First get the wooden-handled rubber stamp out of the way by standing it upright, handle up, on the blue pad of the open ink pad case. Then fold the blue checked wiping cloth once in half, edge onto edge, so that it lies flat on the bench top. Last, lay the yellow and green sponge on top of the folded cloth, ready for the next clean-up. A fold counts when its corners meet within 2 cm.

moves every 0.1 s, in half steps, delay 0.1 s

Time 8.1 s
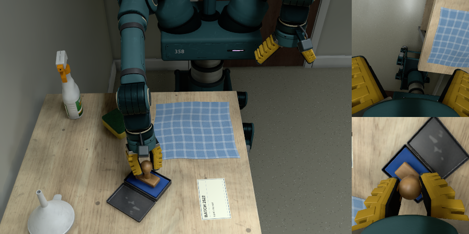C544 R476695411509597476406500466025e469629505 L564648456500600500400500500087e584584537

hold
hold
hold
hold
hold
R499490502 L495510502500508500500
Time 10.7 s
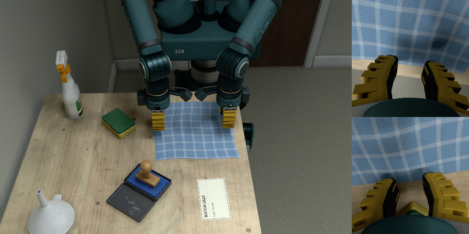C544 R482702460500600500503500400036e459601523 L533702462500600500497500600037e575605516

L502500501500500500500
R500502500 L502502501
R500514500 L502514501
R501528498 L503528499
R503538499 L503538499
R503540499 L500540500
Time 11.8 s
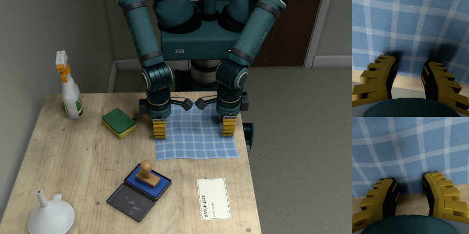C544 R482711460500600500503500400036e460606519 L533711462500600500497500600037e574609513

R501506498500500500490 L501508498500500500490
R499506497500500500490 L502506496500500500490
R500506496500500500490 L502506496500500500490
R500506496 L501508494
R500506496500500500490 L501508494500500500490
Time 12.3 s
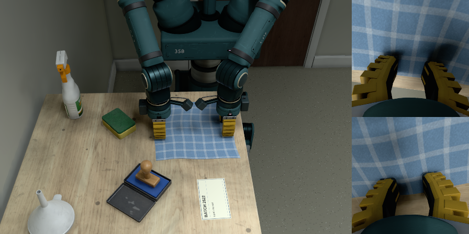C544 R482711460500600500503500400035e460606519 L533711462500600500497500600034e574609513

R500506496500500500490 L502508496500500500490
R500506496500500500490 L502508496500500500490
R500506496502500501490 L501508494500500500490
R500506496502500501490 L500508496500500500490
R500506496500500500493 L502508496500500500490
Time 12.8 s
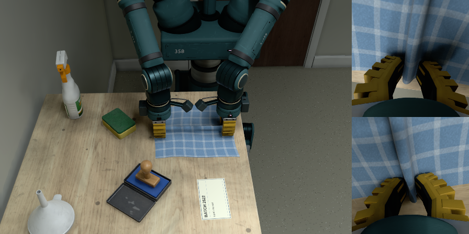C544 R482711459500600500502500400014e460607518 L533711460500600500497500600021e574610513

R501506498501500498494 L502508496500500500490
L501508498500500500492
L500506500500500500493
L500506500500500500493
L500506500500500500493
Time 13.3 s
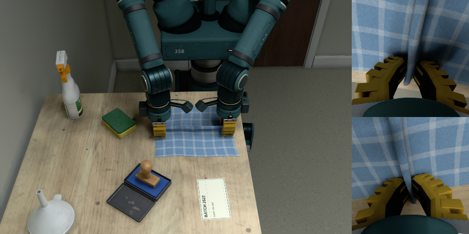C544 R483711458500600500502500400005e460607518 L533711460500600500497500600013e574610512

R500504500500498500490
hold
R500504500500500500500
hold
hold
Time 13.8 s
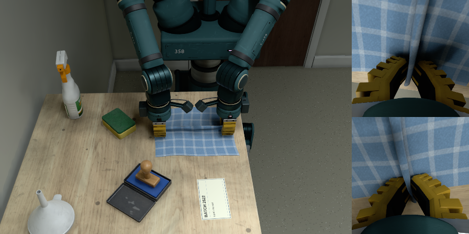C544 R483711458500600500503500400001e460607518 L533711460500600499497501600007e574610512

hold
R500498500 L500500500
R500492500 L500494500
R500492500 L500494500
hold
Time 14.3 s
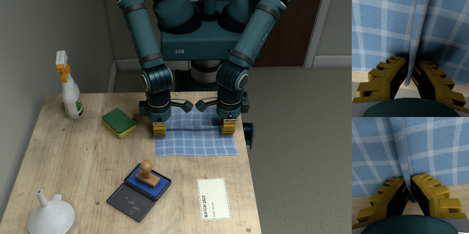C544 R483711458500600500503500400001e460607518 L533711460500600500497500600007e574610513

hold
hold
hold
hold
hold
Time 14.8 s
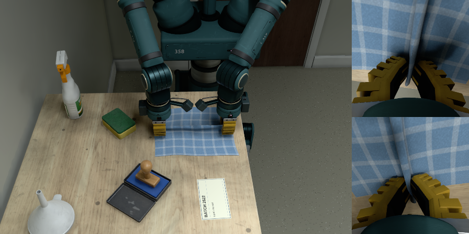C544 R483710458500600500503500400001e460606519 L533710460500600500497500600007e574610513

hold
hold
hold
hold
hold
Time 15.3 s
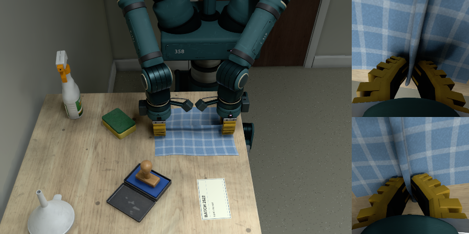C544 R483710458500600500503500400001e460607519 L533710460500600500497500600007e574610513

hold
hold
hold
hold
hold
hold
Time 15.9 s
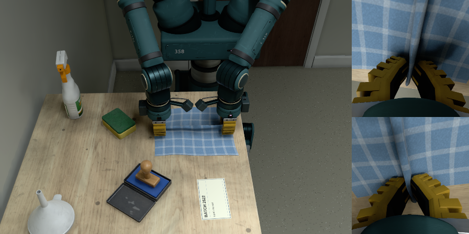C544 R483710458500600500503500400001e460606519 L533710460500600500497500600007e574610513

hold
hold
hold
hold
hold
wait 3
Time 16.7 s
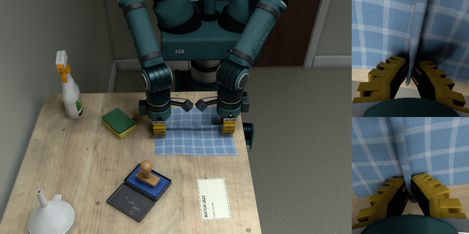C544 R483710458500600500503500400001e460607519 L533710460500600500497500600007e574610513

hold
hold
hold
hold
hold
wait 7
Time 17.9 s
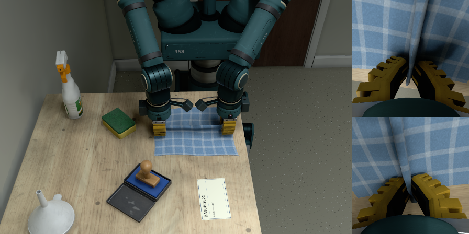C544 R483710458500600500503500400001e460607519 L533710460500600500497500600007e574610513

hold
L500500500500500500505
hold
hold
hold
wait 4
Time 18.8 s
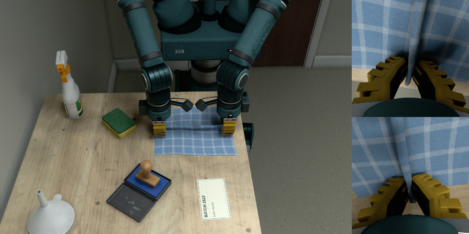C544 R483710458500600500503500400001e460607519 L533710460500600500497500600014e574610513

L500500500500500500485
hold
hold
hold
hold
